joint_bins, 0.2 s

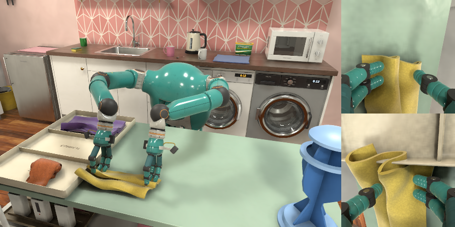R joints 133 44 -95 60 -92 65 47, 770 -112 832, 48 0 -88, -88 0 -48, 43, tips 0 -31 145, 12 29 146, -12 29 146. L joints 131 42 -89 57 -95 67 47, 771 97 834, 48 -1 -88, 88 0 48, 43, tips 0 31 146, 12 -29 146, -12 -29 146. Torso joints 279. Base. Camera 1433 367 1408, -88 -26 -41, -29 96 1

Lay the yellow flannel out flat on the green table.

129 130 127 134 127 128 132 89 128 128 128 128 128 128 128 128 128 128 131 128 134 127 128 131 90 128 128 128 128 128 128 128 128 128 128 128 128 128
